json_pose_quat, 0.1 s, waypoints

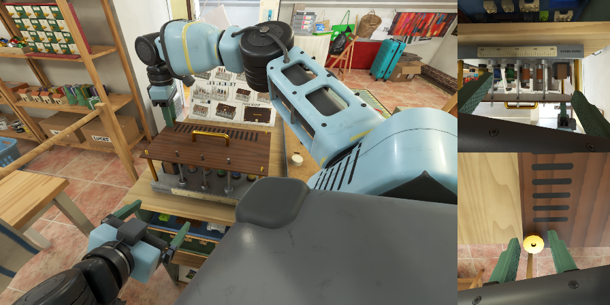R 633 -413 1005, -1 -1 -100, -57 82 0, 39. L 411 -170 954, 33 -83 -45, 94 26 20, 110. Base. Head -55 40. Camera 161 -70 1325, 44 -63 -64, -82 -57 0
{"right": {"position": [0.633, -0.413, 1.005], "rotation": [0.007, 0.300, -0.954, 0.003], "gripper": 0.039}, "left": {"position": [0.411, -0.170, 0.954], "rotation": [0.464, 0.557, 0.645, -0.243], "gripper": 0.110}, "base": [0.000, 0.000, 0.000], "head": [-0.960, 0.697]}

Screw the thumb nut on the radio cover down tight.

{"right": {"position": [0.632, -0.413, 1.005], "rotation": [0.007, 0.297, -0.955, 0.003], "gripper": 0.032}, "left": {"position": [0.412, -0.169, 0.955]}, "base": [0.000, -0.001, 0.000], "head": [-0.946, 0.695]}
